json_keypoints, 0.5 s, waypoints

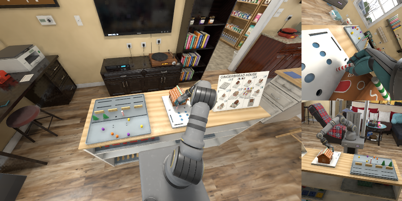R 474 -159 916, 12 8 -99, -11 99 7, 3, tips 13 33 104, 20 51 105, 6 46 105. Base. Camera 16 145 1554, 64 -11 -76, -17 -98 0
{"arm": {"points": [459.2, -169.1, 1035.0, 475.4, -170.7, 915.6, 472.9, -147.8, 917.2], "thumb": [12.9, 32.9, 104.3], "index": [20.0, 51.1, 104.9], "middle": [5.6, 46.2, 104.9]}, "base": [0.0, 0.0, 0.000]}

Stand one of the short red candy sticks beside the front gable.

{"arm": {"points": [457.0, -169.7, 1029.3, 475.6, -172.4, 910.1, 472.6, -147.7, 911.7], "thumb": [12.9, 31.7, 104.3], "index": [20.3, 52.2, 105.0], "middle": [5.6, 47.6, 104.9]}, "base": [-0.1, 0.2, 0.000]}
